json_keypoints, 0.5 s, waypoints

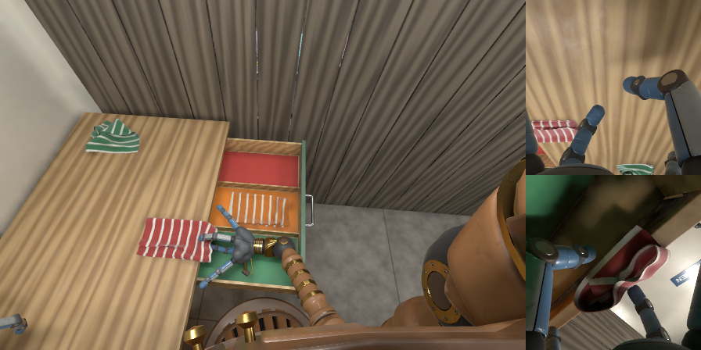R 449 102 801, 36 93 -12, 5 11 99, 70, tips 0 -45 179, 145 0 158, 0 45 179, -146 0 157. L 266 588 998, 13 -5 -99, -39 91 -10, 44, tips 0 32 179, 146 0 158, 0 -32 179, -146 0 158. Base. Head -15 57. Camera 99 -14 1738, 53 -14 -84, -26 -97 0
{"right": {"points": [406.8, -9.6, 815.7, 447.4, 96.6, 756.7, 451.5, 106.6, 845.7], "thumb": [0.0, -44.8, 178.7], "index": [145.4, -0.1, 158.2], "middle": [-0.3, 44.5, 179.1], "ring": [-146.0, 0.0, 157.3]}, "left": {"points": [250.8, 594.0, 1117.0, 253.8, 616.7, 995.0, 278.7, 558.6, 1001.3], "thumb": [0.0, 31.6, 178.6], "index": [145.7, 0.0, 157.6], "middle": [0.4, -31.6, 178.6], "ring": [-145.9, -0.2, 157.7]}, "base": [0.0, 0.0, 0.000], "head": [-0.261, 0.995]}

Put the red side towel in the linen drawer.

{"right": {"points": [409.2, -4.0, 820.9, 450.4, 103.0, 763.7, 453.5, 111.9, 853.0], "index": [146.3, -0.1, 157.6], "middle": [-0.3, 44.6, 179.0], "ring": [-145.5, 0.0, 157.8]}, "left": {"points": [250.7, 594.2, 1116.9, 253.6, 617.1, 994.9, 278.7, 558.5, 1001.3], "index": [145.9, 0.0, 157.4], "middle": [0.3, -31.4, 178.6], "ring": [-146.0, -0.2, 157.9]}}
